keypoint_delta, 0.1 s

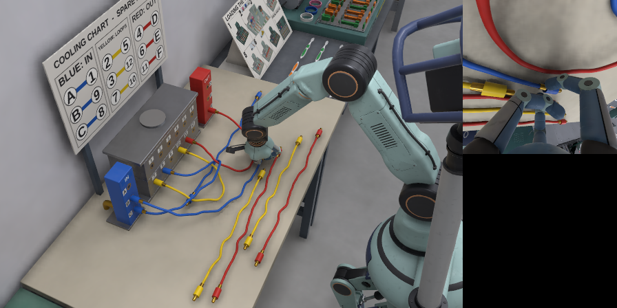R 89 1145 1072, 13 94 31, 35 -33 88, 27, tips 0 28 102, 15 9 133, -16 9 132. Base. Camera 2014, -1 72 69, 100 1 0

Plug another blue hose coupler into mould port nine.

R499508499502498504498502496t500500500i500500500m500500501
